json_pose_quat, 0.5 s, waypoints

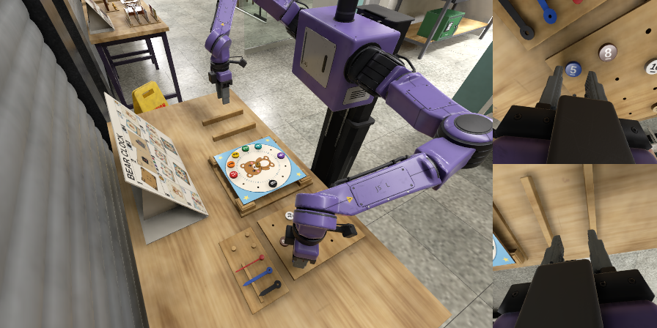R 459 -107 134, 0 0 -100, 17 -99 0, 40. L 438 547 45, -1 0 -100, -50 -86 1, 37. Base. Camera 637 738 646, -21 -65 -73, -95 32 -2
{"right": {"position": [0.459, -0.107, 0.134], "rotation": [0.000, 0.997, 0.083, 0.001], "gripper": 0.040}, "left": {"position": [0.438, 0.547, 0.045], "rotation": [0.003, 0.965, -0.260, -0.003], "gripper": 0.037}, "base": [0.000, 0.000, 0.000]}

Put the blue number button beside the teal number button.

{"left": {"position": [0.439, 0.548, 0.024], "rotation": [-0.001, 0.965, -0.260, 0.000]}}
